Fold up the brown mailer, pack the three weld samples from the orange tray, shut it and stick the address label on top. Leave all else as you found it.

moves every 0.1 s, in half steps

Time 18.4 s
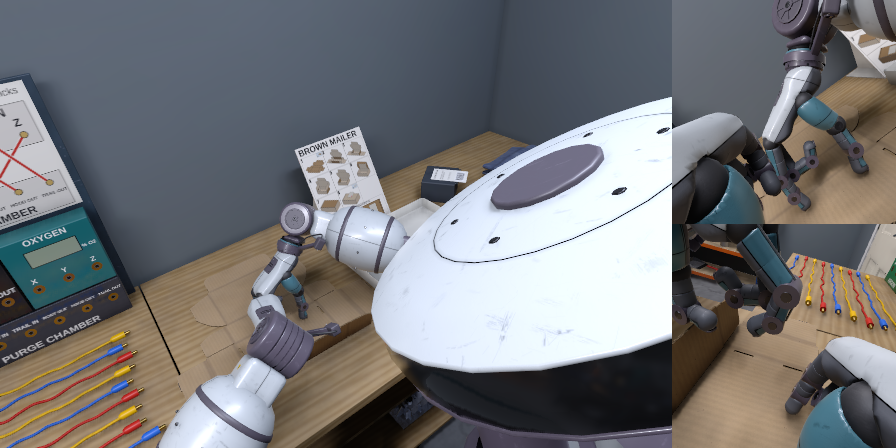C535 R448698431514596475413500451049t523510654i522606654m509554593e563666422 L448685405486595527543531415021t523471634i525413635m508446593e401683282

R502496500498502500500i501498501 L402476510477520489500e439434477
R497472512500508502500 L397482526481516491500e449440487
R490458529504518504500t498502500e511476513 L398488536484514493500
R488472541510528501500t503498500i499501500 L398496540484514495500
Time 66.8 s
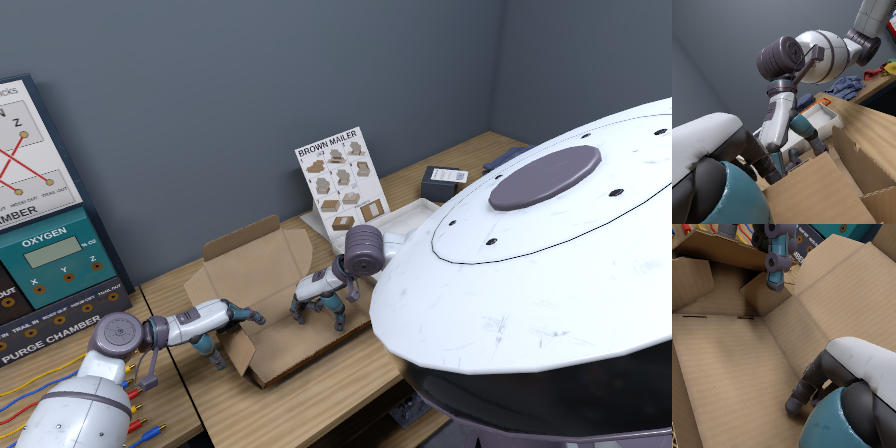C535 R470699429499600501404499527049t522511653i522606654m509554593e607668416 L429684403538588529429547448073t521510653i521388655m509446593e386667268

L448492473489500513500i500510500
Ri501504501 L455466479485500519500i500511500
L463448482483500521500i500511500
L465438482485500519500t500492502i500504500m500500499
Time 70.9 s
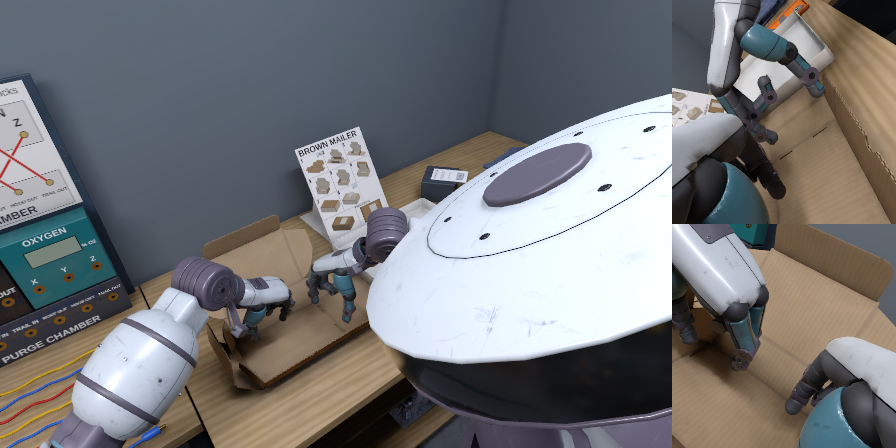C535 R478682425485598485425498566049t521510654i521606655m509554593e617666413 L446686413486598514429500430032t521478653i522406655m509446592e385656291

R515492487490526507500 L525586515
R517494485490524507500 L513566509500498500500
R521502481490520505500 L504546504
R524522469494512502500 L500536500
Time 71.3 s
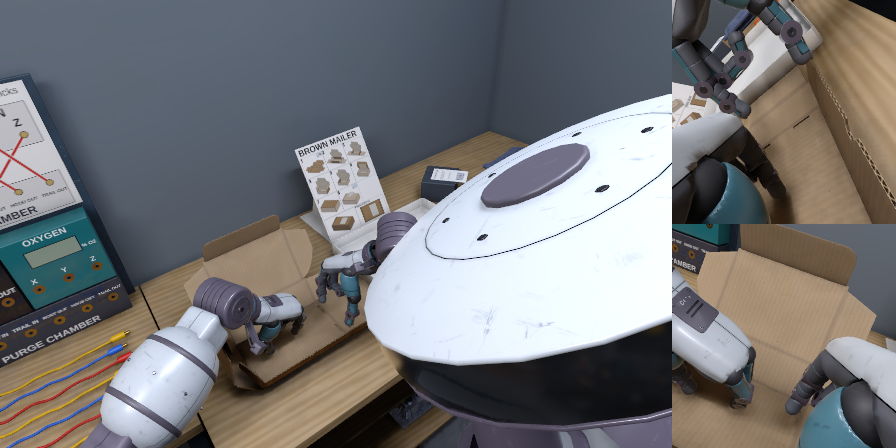C535 R482681421477595481437500578049t521510654i521606655m509554593e621668410 L450700416486598514429500429032t521478653i522406655m509446592e389663292

R524538465 L500536498
R515548477 L500536498
R502548500e513508487 L498542498
R487534519
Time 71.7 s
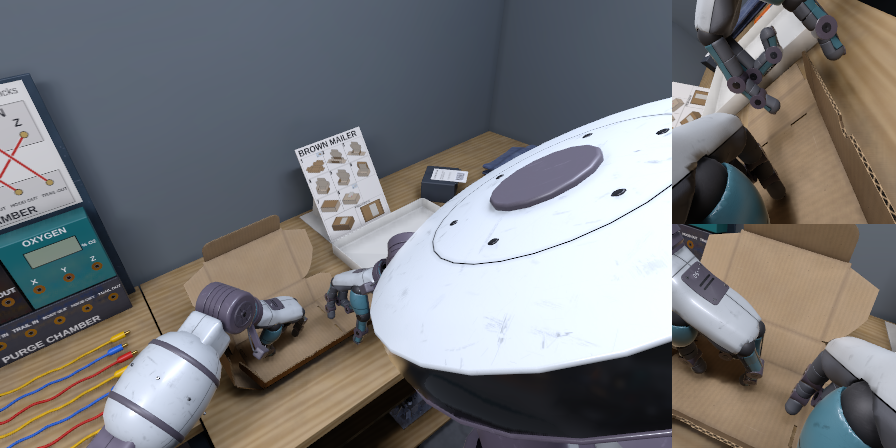C535 R485688416476595481439500579049t521510654i521606655m509554593e626670406 L450701416485598515430500429033t520479653i521406654m509446592e389664291

R480516531 Lt502499501
R476500535
R482488531 Lt503498501
R493468512
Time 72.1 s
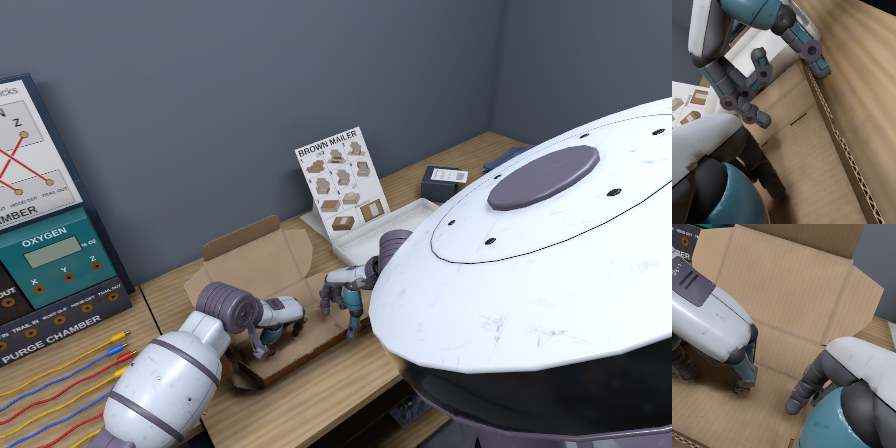C535 R482689422476595481439501579049t521510654i521606655m509554593e622670408 L450701416485598515430500429033t520479653i521406654m509446592e389664292

R504452506498500500500 L496542500t504498501
R517440525490500499500t500500499 Li500499501
R529440554480500497500
R545452582470500496500
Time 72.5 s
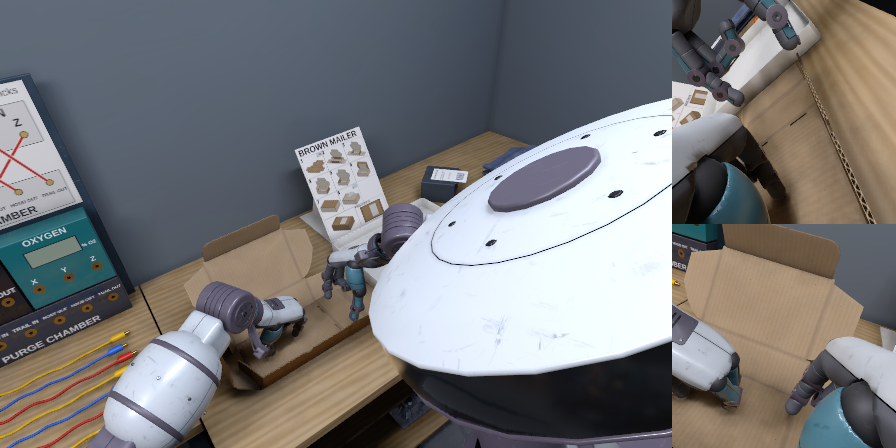C535 R485677426477594475439506579049t521511653i521606655m509554593e623664411 L450701415485598515430500429032t520478653i521406655m509446592e389664292

R553464593464500496500 Lt505498500
R553474593464500500500
R541484582466504504500
R509504558475514513500e514498493 L496542500498502498500
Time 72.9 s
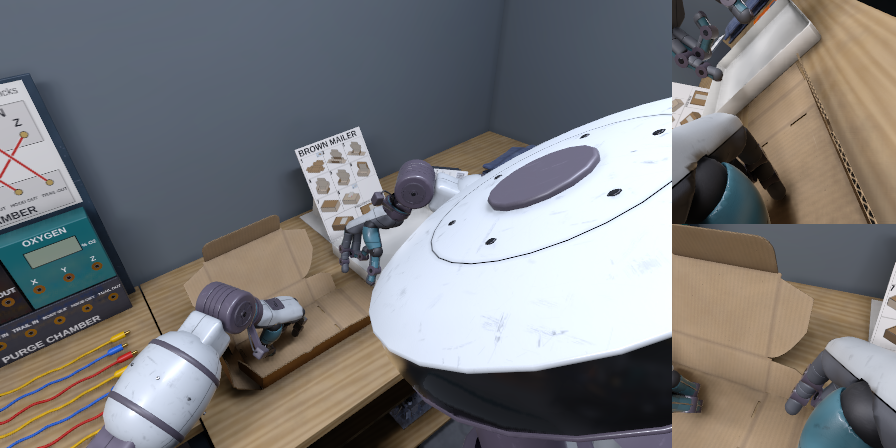C535 R496670442477585453439526575049t521510653i521606655m509554593e628657413 L450701416485598515429500429033t520479653i521407655m509446592e389664291

R480520537483524521500e511518481 Lt506497501
R470530528489528525500
R468530528489528525500
R468532528487528525500 Lt506497500
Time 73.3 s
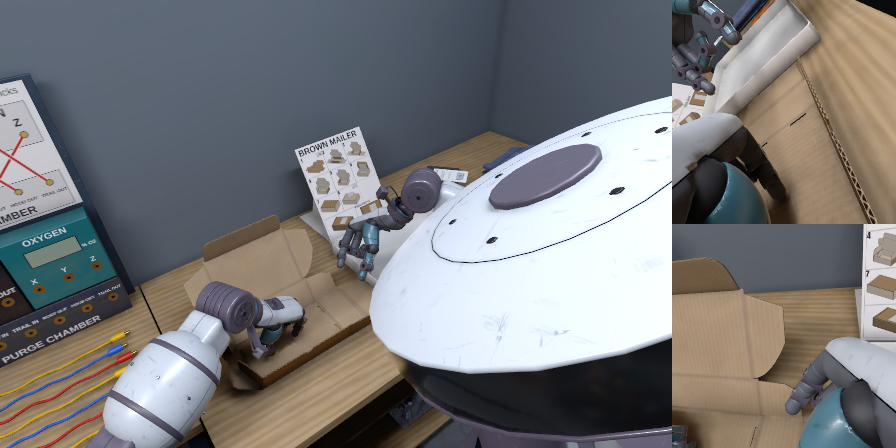C535 R490674448456574450449525582049t521510653i521606655m509554593e629662409 L450701416485598515429500429032t520478654i521406655m509446592e389664292

R467528526489528525500
R475524519491522519500
R483518513495514512500 Li500498501
R490512509498508506500 Lt507497500
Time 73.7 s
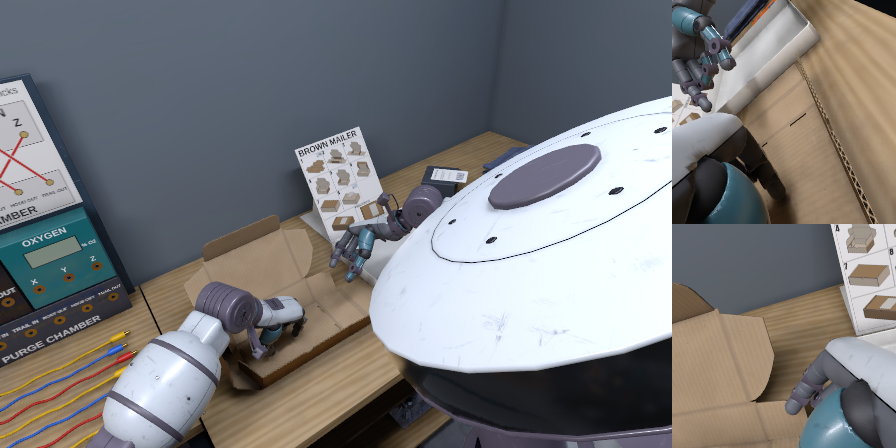C535 R485677452440564452458525587049t521510653i521606655m509554593e629669404 L450701416485598515429500430032t521479653i521406655m509446592e389664291

hold
R496504504 Lt507496500i500498500
hold
hold
hold
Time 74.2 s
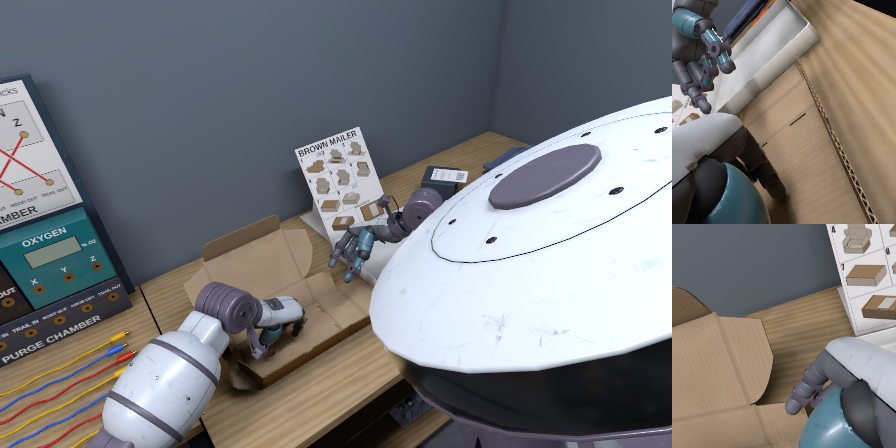C535 R485677452438563454459525588049t521510653i521606655m509554593e629670404 L450701416485598516429500430032t521478653i521406655m509446592e389664291

R494506506 Lt507496501
R492506508
R493506510
R496506508
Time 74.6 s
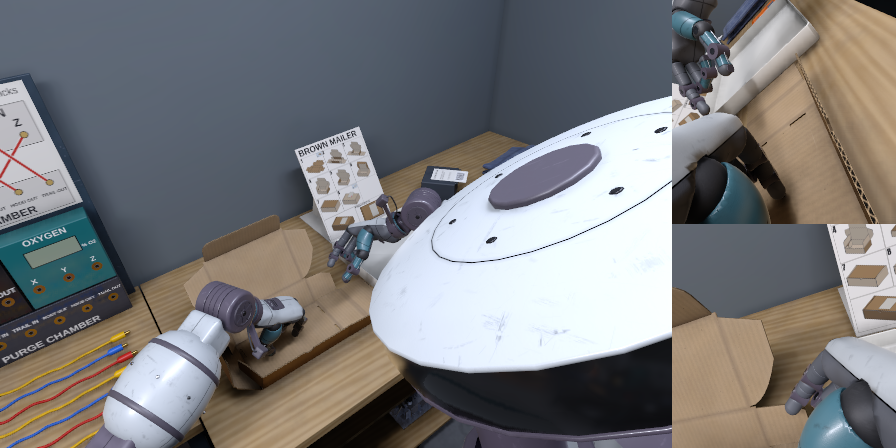C535 R484678453438563454459525588049t521510653i521606655m509554593e628670404 L450701416485598515429500430032t521478653i521406655m509446592e389664292

Lt508496500
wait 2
Rt500495501i500508498m500501504
Rt500477499i502525493m498513524
Rt499462491i506540485m497553545
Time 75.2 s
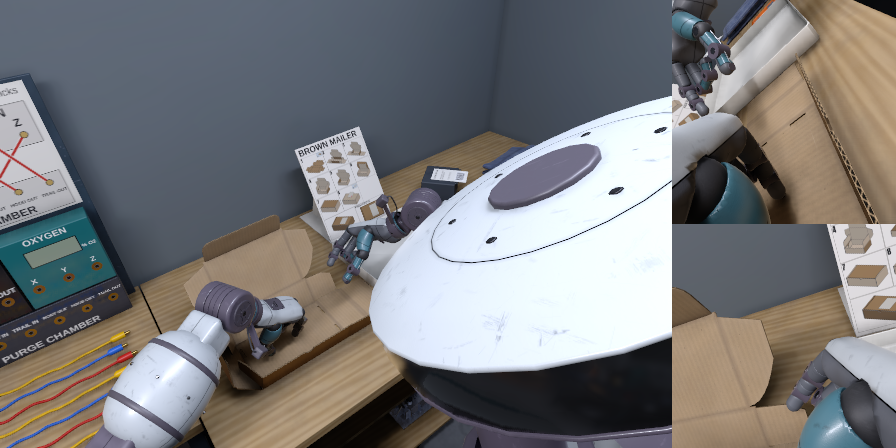C535 R484678453438563454459525588063t521502654i522615653m509556601e628670404 L450701416485598515429500430032t521478653i521406655m509446592e389664292

Rt500456480i508538483m497583538
Rt500469482i506529483m499589512
Rt499483485i503516489m501556493
Rt501494493m501525491
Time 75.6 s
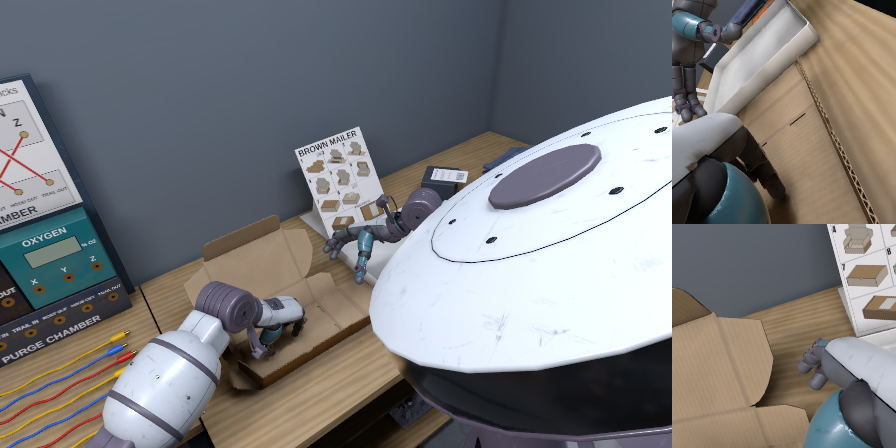C535 R484678453438563454459525588119t521458634i529657633m505652636e628670404 L450701416485598515429500430032t521478653i521406655m509446592e389664292

Rt501497496m500508496
Rt501499498
R494506502m500502499 Lt509496501
R486512497
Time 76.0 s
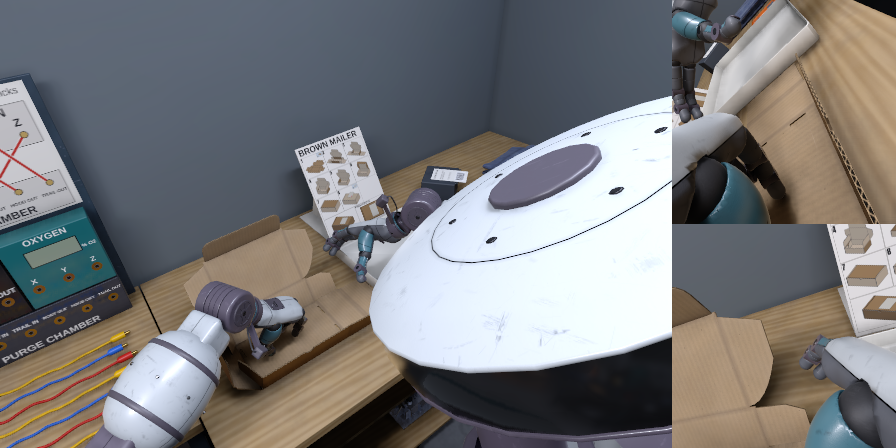C535 R484678453438563454459525588119t522455630i529660631m505660632e628670404 L450701416485598515429500430032t521478653i521406655m509446592e389664292

R473518490 Lt509495500
R463524484
R455528479498500502500 Li500498501
R455530477
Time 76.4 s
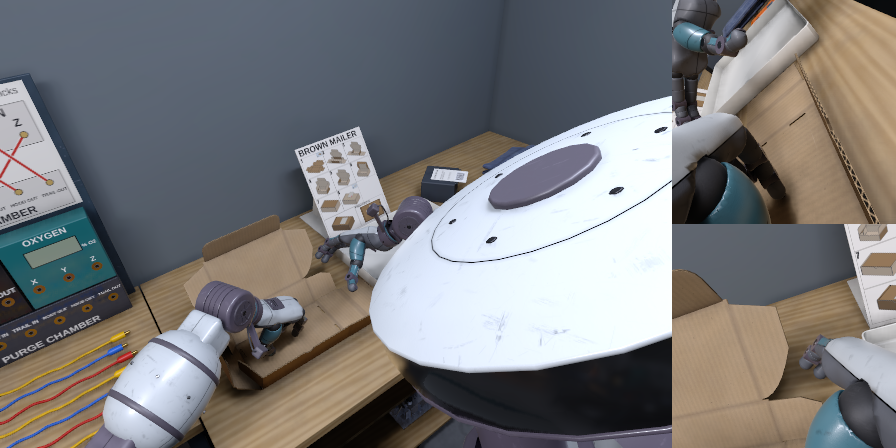C535 R477681448437562453459525588119t522455630i529660631m506660631e624674404 L450701416485598515429500430032t521478653i521406655m509446592e389664292

R458530474
R462530472500502500500
R470530472
R480524473
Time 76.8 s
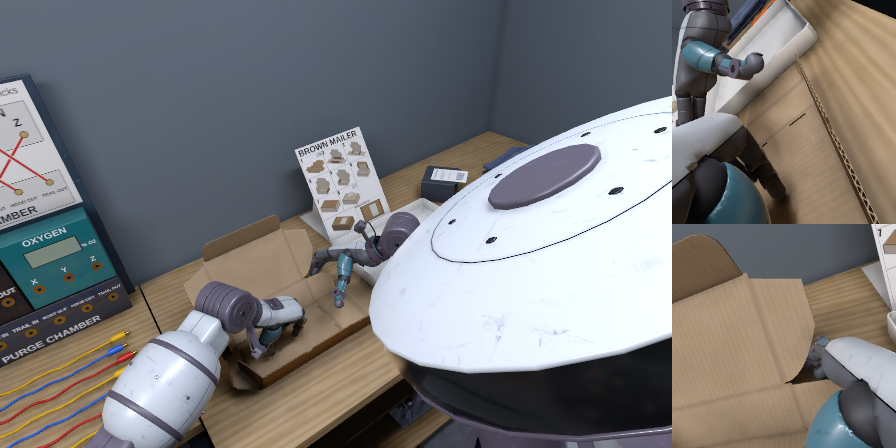C535 R470687442437562454460524588119t522455630i529660630m506660631e619680401 L450701416485598516428500430032t521478653i521406655m509446592e389664292

R493518474502500500500
R503514476i501499500
R510510473502498502500 Li500498500
R515506475502498502500i502499501
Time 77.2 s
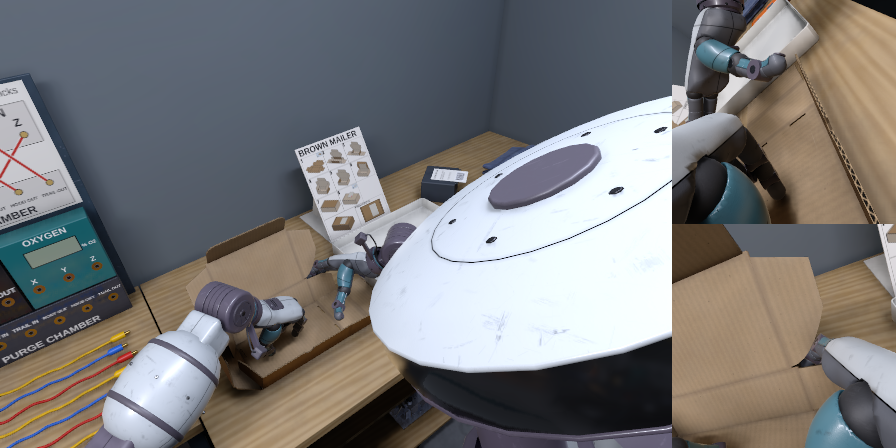C535 R471689436436562455460523589119t522455630i529660630m506661631e621682398 L450701416485598516428500430032t521478653i521406655m509446592e389664291

R517508477504498502500
R513514481508500502500
R509518483510500503500
R504520492510500505500m500499501
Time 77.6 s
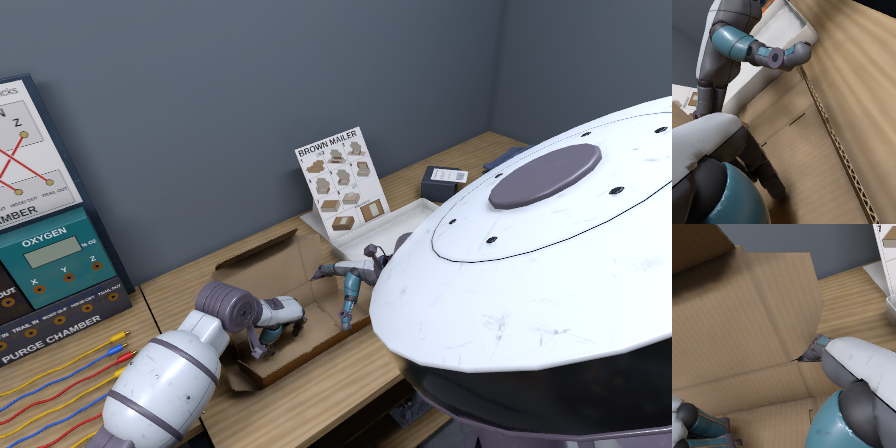C535 R474690431435563458459517590119t522455630i532660630m506661631e627682394 L450701416485598515428500430032t521478653i521406655m509446592e389664292

R500518498510498505500i499499501
R496514502i498498501
R496510502
R496508504498500500500 Lt509495500
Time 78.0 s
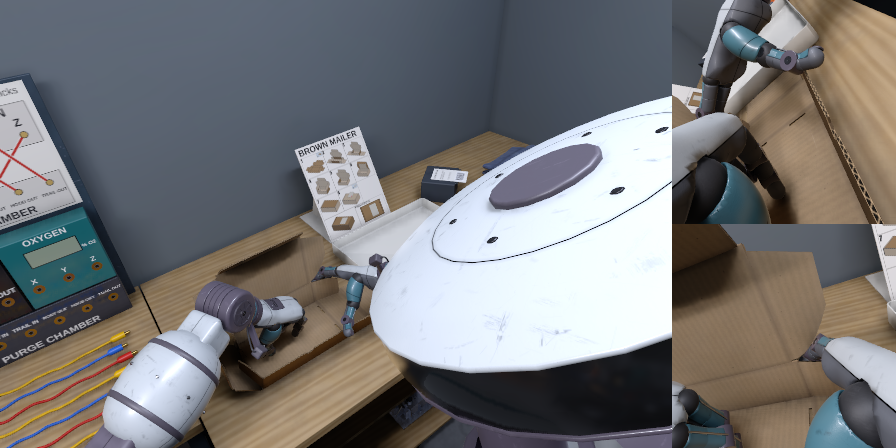C535 R474691430433564462458510590119t522455630i531661630m506660632e629683392 L450701416485598515428500430032t521478653i521406654m509446592e389664292

hold
R496508504i498498502
R496510504500500500500t499504503i499499501 Li500499501
R496512508502500502500t500507507
R497512510502500502500t499511510
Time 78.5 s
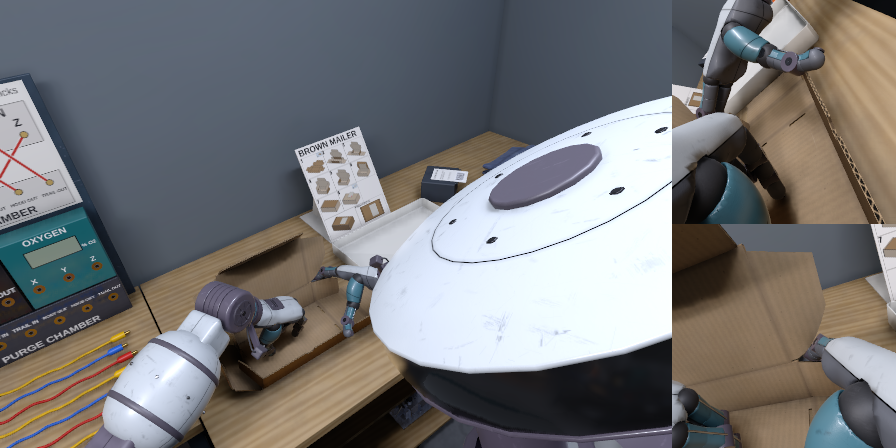C535 R474692430432564463458509590119t523456631i530661630m506660632e629683391 L450701416485598516428500430032t521478653i521406655m509446592e389664292

R499508514i499497502m500498501
R499508516t497511506i499490505m500494502
R497508518t497520510i499484508m500491503 Li500499500
R497508516t496522511i499484508m500491503
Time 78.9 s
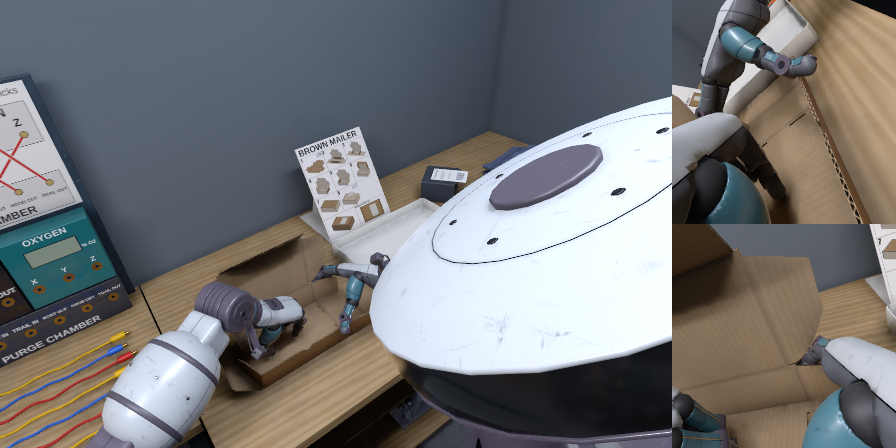C535 R475691432433564462458509590119t527463636i530652634m506655634e629683392 L450701415485598516428500430032t521478653i521406655m509446592e389664291

R497510514t495523512i499486508m500492505 Lt510496500
Rt494520509i500489506m500494504
Rt494517507i500490505m500495504
R496516504t493513505i500492504
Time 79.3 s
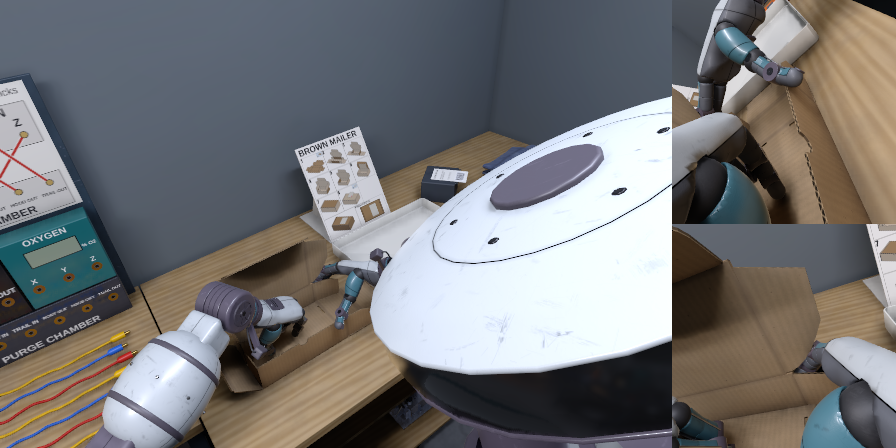C535 R475690433433563462459510591119t530476644i529644640m506647638e629682393 L450701416485598516428500430032t521478653i521406655m509446592e389664292

Rt493511505m500498502
Rt492511504i500490505m500497502
Rt493514505i500486507m500494504
R496506506498500500500t494517506i500485508m500493505
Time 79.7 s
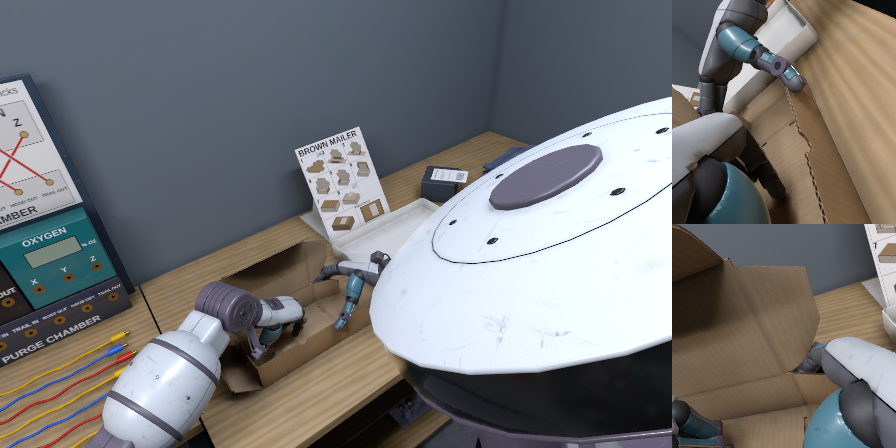C535 R475690433432564464459508591119t527478646i529644641m506646640e629683392 L450701416485598516428500430032t521478653i521406655m509446592e389664292

Rt496519506i500484507m500493504
Rt498521505i500483507m500494503
Rt500522506i500483507m500495503 Lt510495500
R496504506500500500500t500522505i499482507
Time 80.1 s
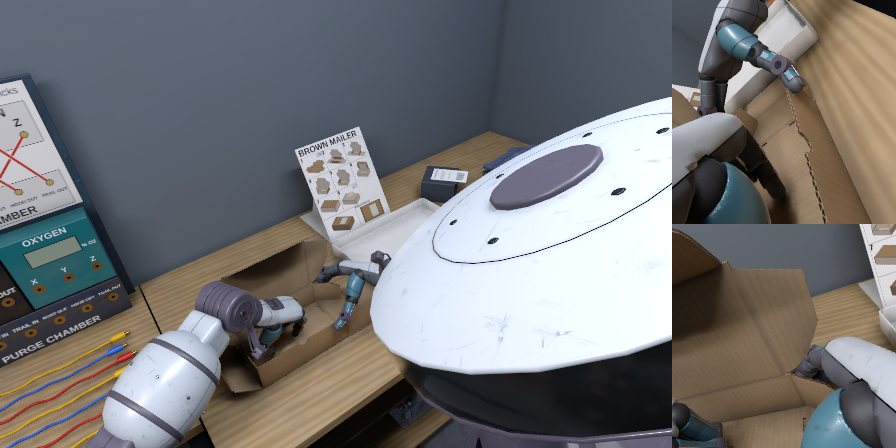C535 R475690433431563465461508592119t526480647i529643643m506641644e629683391 L450701416485598516428500430032t521478653i521406655m509446592e389664292

Rt500523505i499481507m499495502
Rt501524505i499480507m499495502
hold
R496508506t503526506i500479507
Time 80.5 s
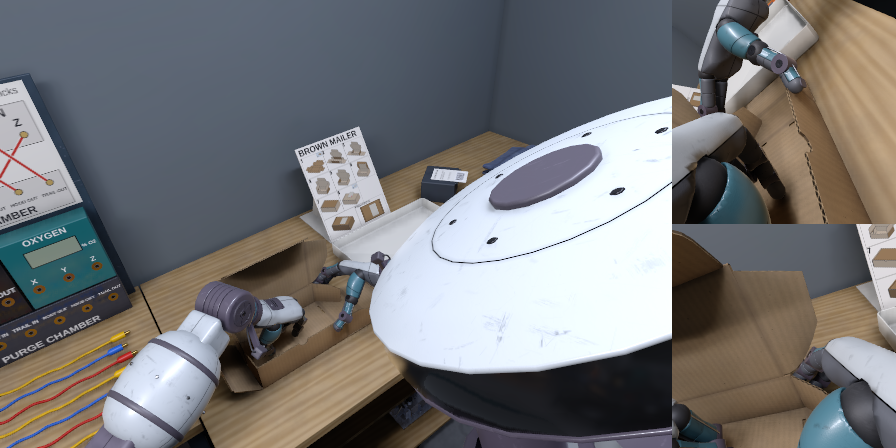C535 R475690433430563466462507592119t525480647i528642645m505638646e629684391 L450701416485598516428500430032t521478653i521406655m509446592e389664292

Rt501522505i500483506m500498501 L498540500
Rt499508502i500494502m500499500 L498520500
Rt499499500i500500499m500501500 L498494500t510495501i500500501
Rt500499499i500501499m500501499 L494456496i501501500
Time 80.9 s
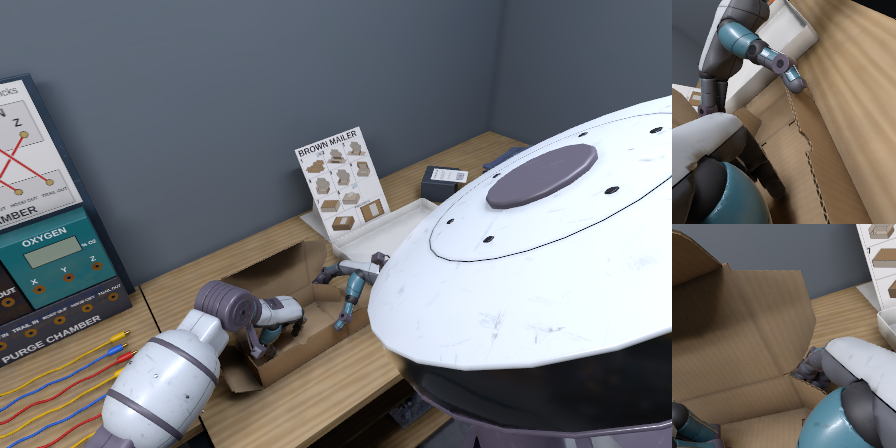C535 R475690433430563466462507592119t526479647i529642645m505638647e630684391 L450701415485598515428499430031t524476653i521405655m509446592e389663292

Rt499500500m500502499 L488418493t501499501i500501500
Rt499500500i499501499m500501499 L471402480t493503500
R500502498t499499499i499503498m500502498 L458410466t492504499
Rt504491495i500508494m500507494 L444416461t494504499
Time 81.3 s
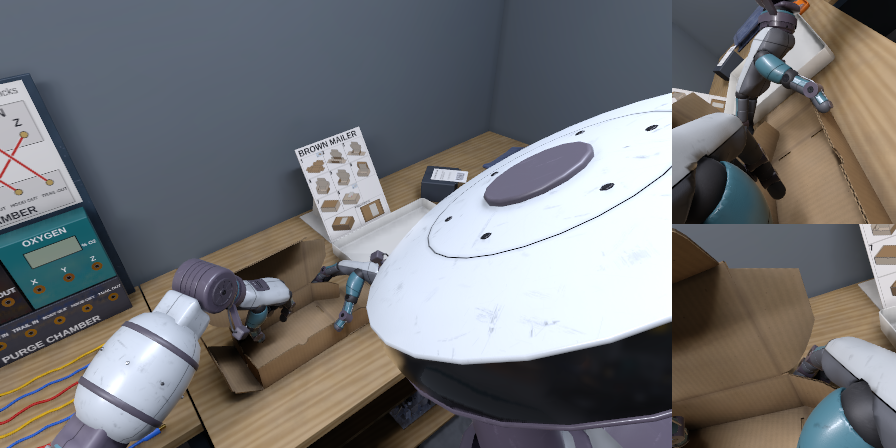C535 R475690434431563465461508592119t526477646i528644643m505642645e629683391 L446684413486598515429500430029t526475654i522406655m509446592e384655289

Rt498490494i501508495m500510493 L442422461t497502499
Rt496490493i502505497m500511494 L431442458498504492500
Rt493494494m501506497 L419468451497510482500e474474427
Rt493495494m501500502 L407490445497514474500e479486415
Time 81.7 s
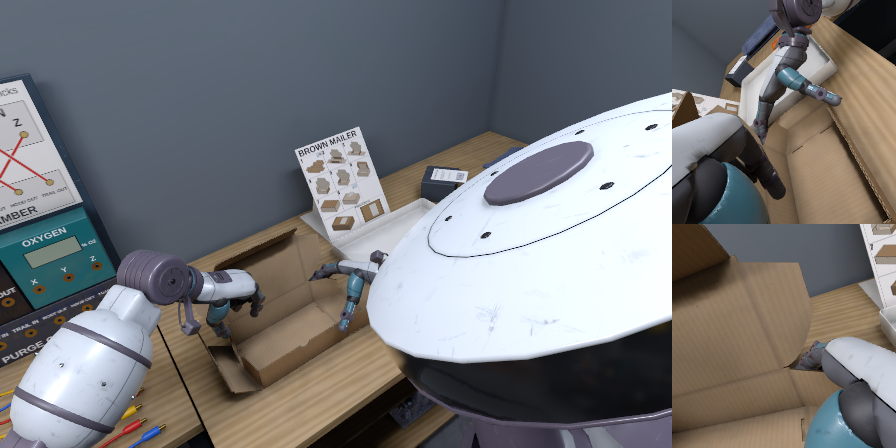C535 R475690434431563465461508592119t524463638i530652638m505654637e629683392 L431669403491598515427504432032t522478653i521406655m509446592e378648278

Rt495500498m500501500 L399500444496516470500
Rt498506505i500496502m500499500 L399506444496516470500
R500506502500500500500t500512509i500492504m500498500 L401512446494514472500
Rt500515510i500490505m500496501 L415532451495510480500
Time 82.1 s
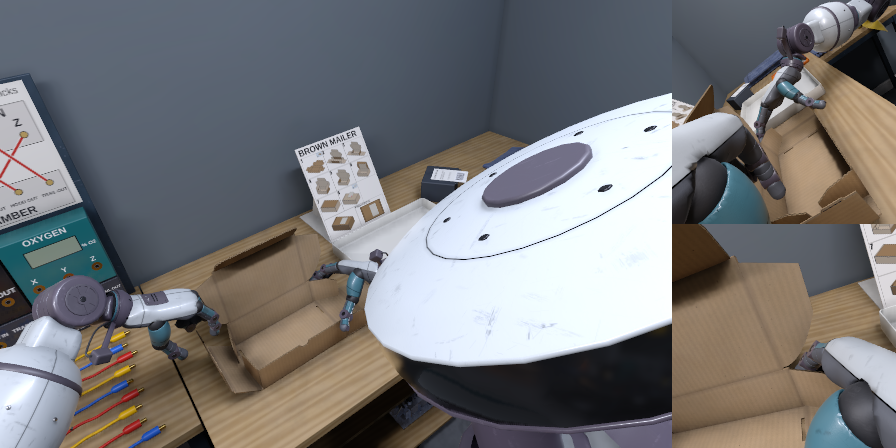C535 R475690434431563464461509592119t522463637i529651638m506653638e629683392 L414669392511598514422517439032t522478653i521406655m509446592e376648263

Rt500513507 L434554460
L467562480e505510474
Rt498506503 L498556500e506512492
R498506500t497503502i500497501 L527538518e507514514
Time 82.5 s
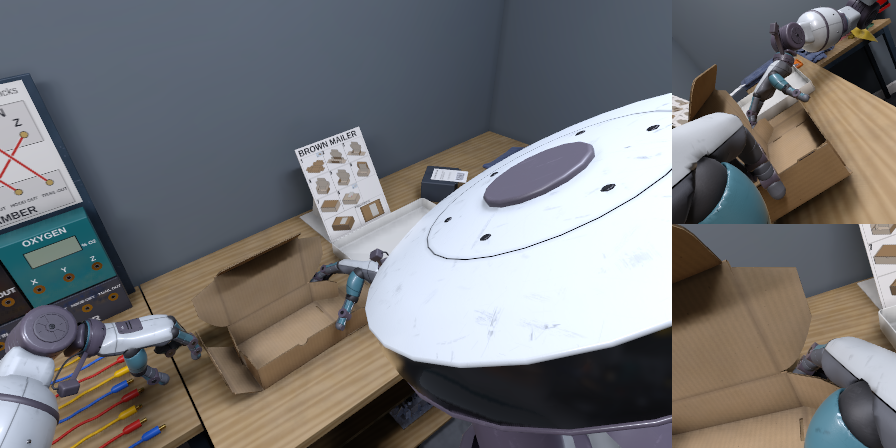C535 R475690434431563464461509592119t524474644i530645642m506650639e629683392 L404680385518598512422521442032t522478653i521406655m509446592e377650257

Ri500498501 L544520530e505516526
Rt497499499i500499501m500500501 L548502535502500500500e506512532
Rt499498499i500500501 L548500531
Rt500497498m500500502 L546498529502500498500
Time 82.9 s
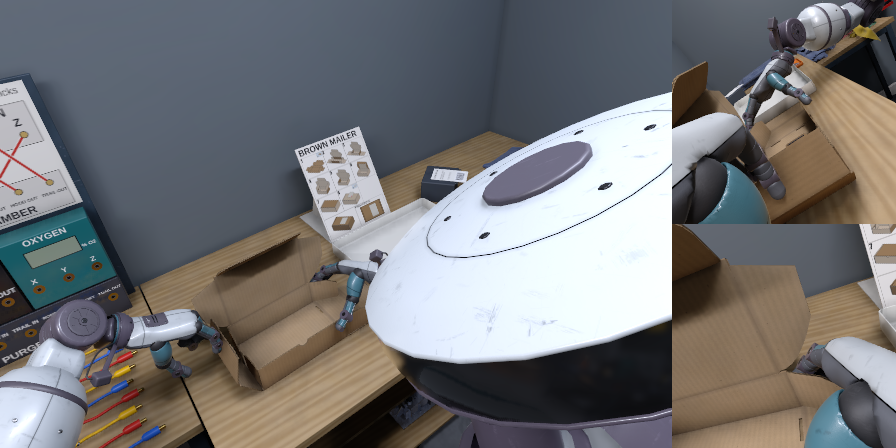C535 R475690434431563465461509592119t522474644i530646642m506650640e629683392 L413682392518598513422522442032t522478653i521406655m509446592e379653263

Ri500500501 L544504528504500496500i500500499
L538510526504500496500
Rm500499501 L529520520504500496500
Ri499499501 L521526515
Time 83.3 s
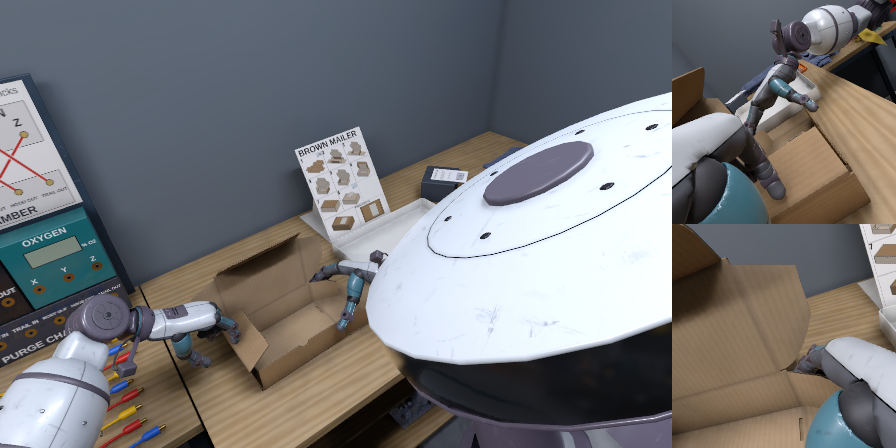C535 R475690434431563465461509592119t523471643i530647642m506650641e629683391 L421683397520597515422525442032t522478653i522406654m509446592e381657268

Rt499500500 L515528509
Rt499500500 L513522509500500498500
Ri500499500 L515516509502500498500i500501501
L521510513502500498500i500502501
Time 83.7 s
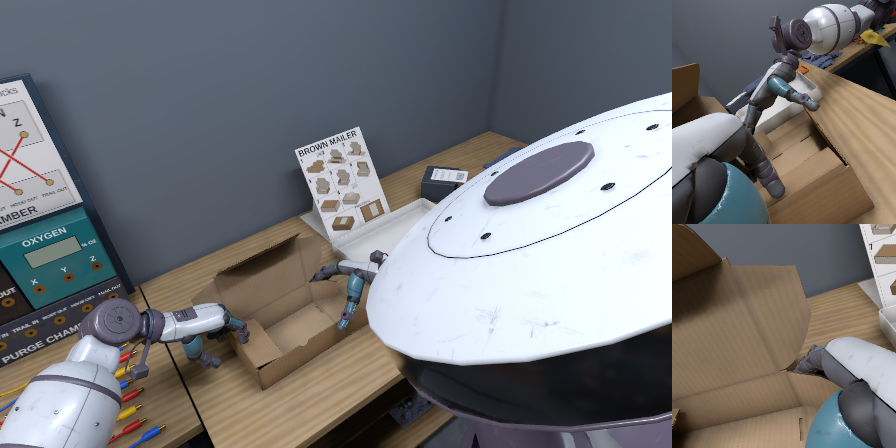C535 R475690434431563465461509592119t523471642i529647642m506649642e629683391 L424686400522596516423527443032t522478653i521405654m509446592e382660270

Rt499499500 L527506518502500498500
L529506522500502500500i500502500
L529506522498502504500e504498532
L527508520493504510500e500490538
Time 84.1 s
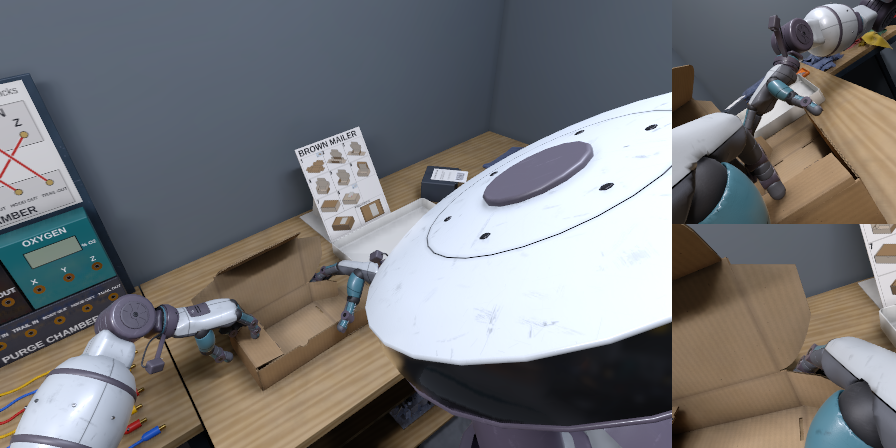C535 R475690434431563465461509592119t522469642i530647642m506649642e629683392 L429687403523596516423528444032t522478653i521406655m509446592e384661274

L525510519489504515500e501486544
L521516517485504521500e499480550
L517516513484502527500
L512514507483500525500
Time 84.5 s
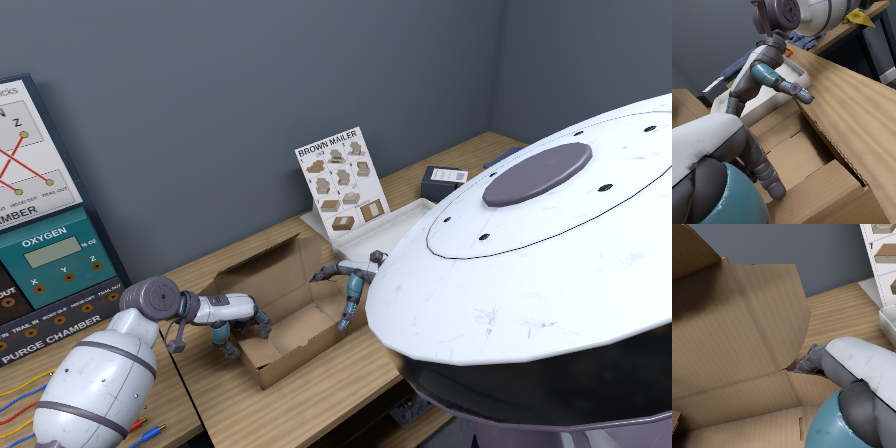C535 R475690434431563465461509592119t522469642i530647642m506649642e629683392 L434690407512599507418514444032t522478653i521407655m509446592e383657284

L506510504487500519500
L502506502493500510500i500499500
hold
Lt500497501
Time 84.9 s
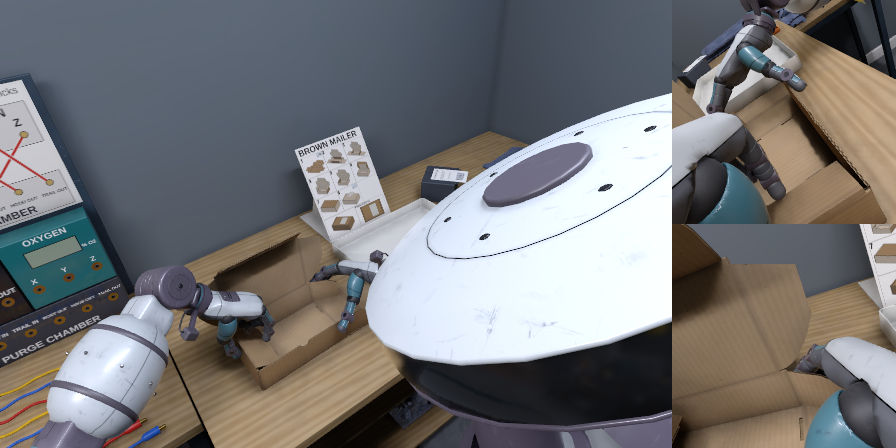C535 R475690434431563465461509592119t522469642i530647642m506649642e629683392 L434691407500600499418500443033t522480653i522406655m509446592e383655289

L500502500
hold
hold
R500500498500498500500 Lt500497500
R502498496502494500500 Lt500497499
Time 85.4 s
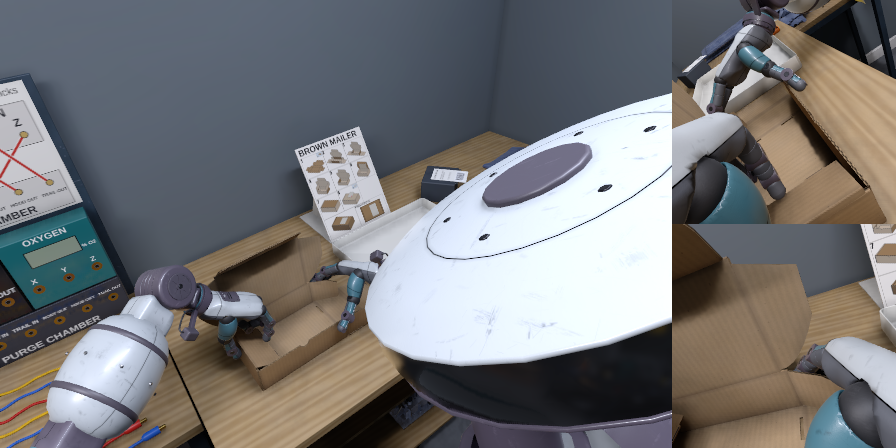C535 R475690434432563464460509591119t522469642i529647642m506649642e629683392 L434691407500600499418500443033t522479654i522406655m509446592e383655289

Lt500496499
hold
L500502500
hold
Li500501500
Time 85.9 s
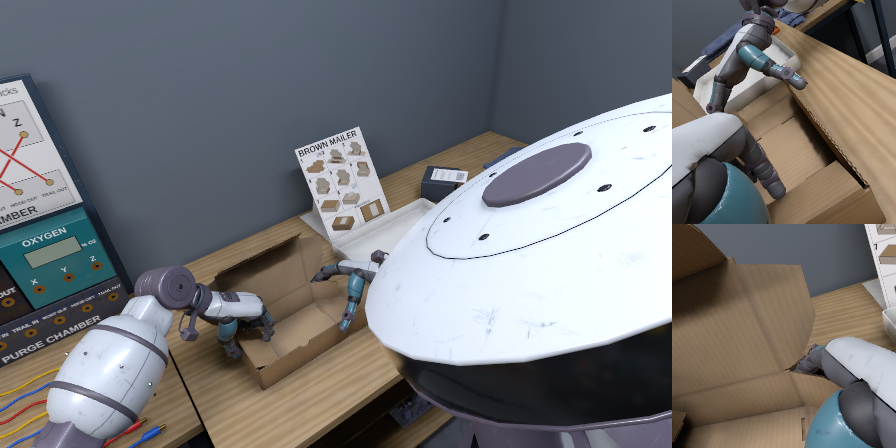C535 R475690433432564463459508591119t522469642i529648642m506649642e630682392 L434691407500600500418500443032t521478653i522406655m509446592e383655289

L496500492500498500500t501490499i501509499m500500499
L489498481502496502500t501483497i502517497m500501496
L485498477502496502500t501481496i502519496
L485498481t500490498i501509498m500500496
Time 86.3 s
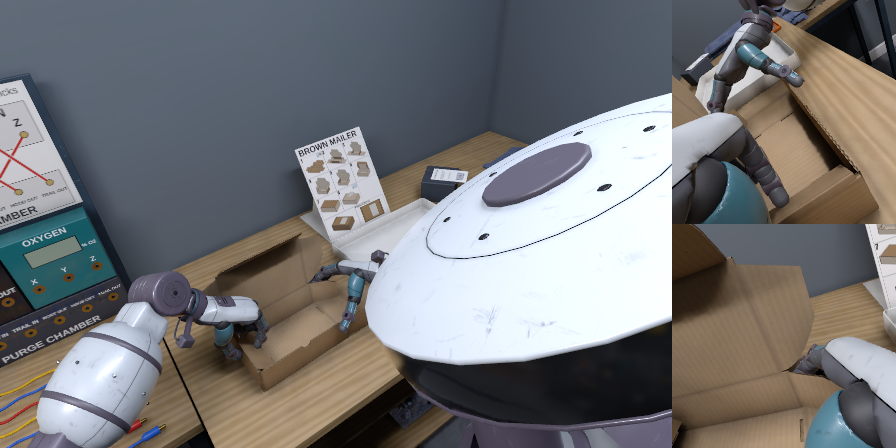C535 R475690433432564463458508591119t522469642i529647642m506649642e630682392 L432691403500600501419500441012t522465651i523420652m509447589e382655285

L483502487t500494499i500504500m500500496
L485504491t500499501i500500501m500500496
L488508493t500501501i500499501m500500496
Rt500499499 L490510495m500500496
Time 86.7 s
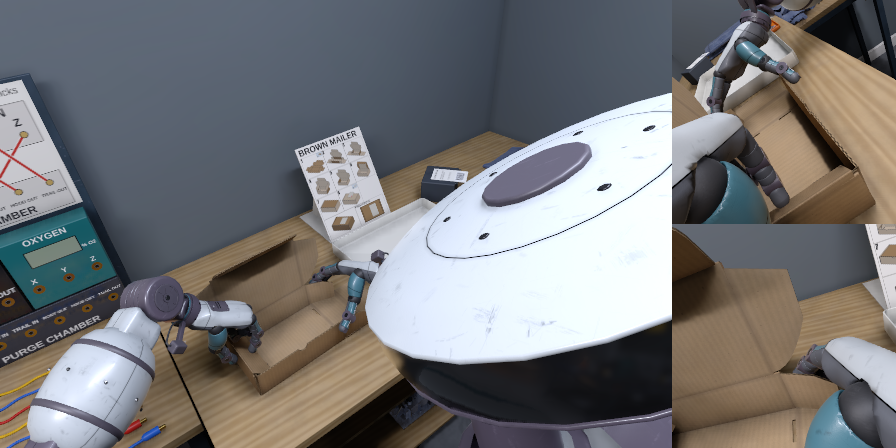C535 R475690433432564463459508591119t522469642i529647642m506649642e630682392 L429692401500600501419500441013t522465652i523418654m509446584e381655282

Rt500496497i500504497m500502498 L492514494m500499498
L496520496t499506501i499494501m500500508
Ri500503498m500501499 L498522498t499510501i498490501m500501509
Rt500499499m500501500 L498518500i498489501m500499508
